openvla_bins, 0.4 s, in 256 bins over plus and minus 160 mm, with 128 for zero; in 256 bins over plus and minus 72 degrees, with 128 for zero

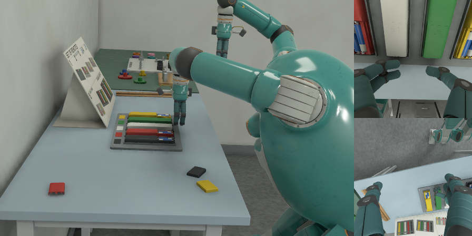R 169 -214 1796, -6 95 29, -12 28 -95, 126, tips 0 -75 146, 12 74 147, -12 74 147. L 3 17 1699, -6 95 31, -6 -31 95, 47, tips 0 33 130, 12 -31 130, -12 -31 131. Base. Camera 537, 6 -96 -29

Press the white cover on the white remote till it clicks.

128 128 128 128 128 128 255 128 128 128 128 128 128 128 128 128 99 120 124 141 128 129 95 128 128 128 128 128 129 128 128 128 128 128 128
